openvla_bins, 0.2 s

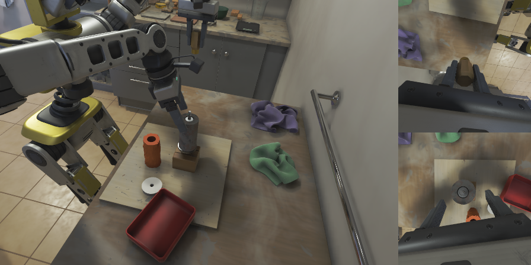R -44 -44 615, 30 71 64, 4 66 -75, 85. L -10 -290 746, -8 75 66, -96 -24 15, 31. Base. Camera 572, 8 -75 -66

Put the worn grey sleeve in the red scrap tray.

134 139 139 128 128 128 196 128 128 128 128 128 128 51 128 128 128
